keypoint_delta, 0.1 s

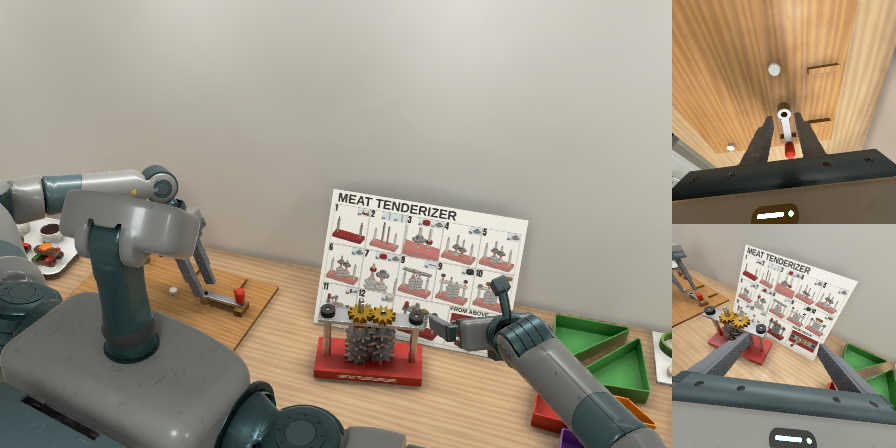R 269 941 1075, -14 54 83, 99 0 17, 128. L -269 1111 1367, 32 94 -13, 36 0 93, 40. Base. Camera 1169, 1 57 82, 100 -2 0

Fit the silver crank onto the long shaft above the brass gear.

R500500500 L501512501501500499501500499 B500500500
